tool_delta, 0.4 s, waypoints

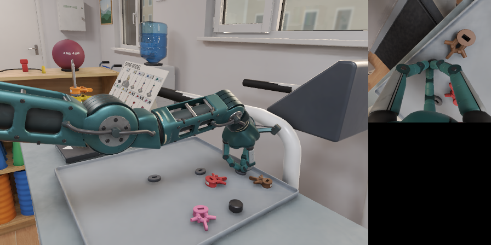R 181 341 661, 18 95 24, -56 30 -77, 3, tips 0 -11 152, 8 5 152, -8 5 152. Base. Camera 1231, 1 31 95, 100 -4 0

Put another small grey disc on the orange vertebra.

R498500502499499499501t500501500i501500500m499501502 B500500500
